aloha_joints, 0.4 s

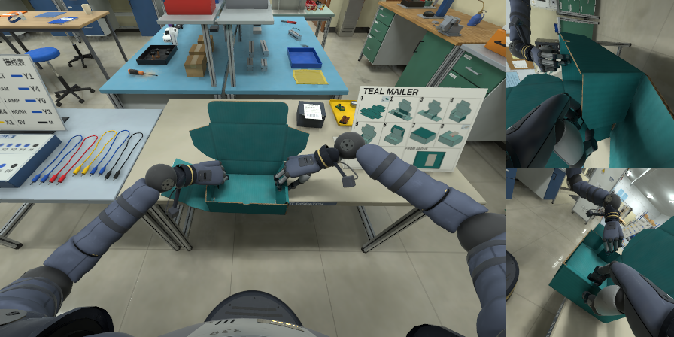R joints 51 44 -61 96 100 -63 -56, 485 -101 61, 0 17 -99, -3 99 17, 10, tips 19 49 122, 24 75 125, 6 74 126, -10 43 56, -22 42 51. L joints 17 40 -30 113 53 -48 -72, 539 145 49, 73 0 -68, 2 100 2, 0, tips 17 -36 106, 19 -50 108, 6 -45 63, -10 -43 56, -22 -42 51. Torso joints 679. Base. Head 2 50. Camera 126 3 586, 64 3 -77, 4 -100 0
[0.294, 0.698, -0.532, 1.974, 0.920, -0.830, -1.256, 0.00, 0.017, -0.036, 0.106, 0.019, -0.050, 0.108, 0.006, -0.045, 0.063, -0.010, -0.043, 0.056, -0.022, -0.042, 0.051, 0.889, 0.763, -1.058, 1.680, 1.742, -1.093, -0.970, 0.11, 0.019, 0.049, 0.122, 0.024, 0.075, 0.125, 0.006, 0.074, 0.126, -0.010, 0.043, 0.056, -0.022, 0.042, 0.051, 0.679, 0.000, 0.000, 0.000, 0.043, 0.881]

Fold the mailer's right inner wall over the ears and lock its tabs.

[0.298, 0.694, -0.538, 1.966, 0.924, -0.833, -1.262, 0.00, 0.019, -0.058, 0.090, 0.024, -0.031, 0.092, 0.006, -0.045, 0.063, -0.011, -0.043, 0.055, -0.022, -0.042, 0.051, 0.714, 0.769, -0.900, 1.588, 2.016, -1.052, -1.285, 0.00, 0.023, 0.078, 0.103, 0.023, 0.063, 0.123, 0.005, 0.058, 0.120, -0.010, 0.043, 0.055, -0.022, 0.042, 0.051, 0.679, 0.000, 0.000, 0.000, 0.043, 0.881]
